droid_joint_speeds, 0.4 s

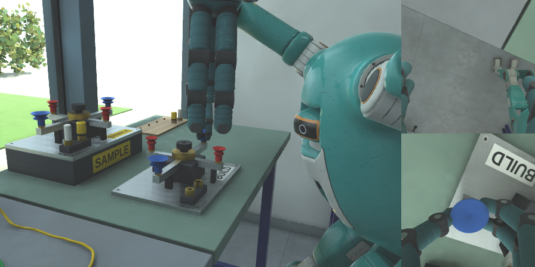R joints 146 56 -110 118 117 -62 -19, 409 -64 910, -3 5 -100, -12 99 6, 22, tips 0 -20 145, 12 20 146, -12 17 145. L joints 45 129 -9 95 128 -97 101, 391 465 1088, 0 0 -100, 0 -100 0, 126, tips 0 75 145, 12 -74 147, -12 -74 147. Torso joints 386. Base. Camera 390 827 1150, 3 -96 -26, -100 -4 3

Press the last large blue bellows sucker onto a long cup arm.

[0.03, 0.03, 0.03, 0.00, 0.04, -0.04, -0.01, 0.95, 0.000, 0.000, 0.000, 0.000, 0.000, 0.000, 0.000, 0.000, 0.000, 0.03, 0.00, -0.02, 0.01, 0.00, 0.00, 0.00, 0.00, 0.000, 0.000, 0.000, 0.000, 0.000, 0.000, 0.000, 0.000, 0.000, 0.000, 0.000, 0.000, 0.000]
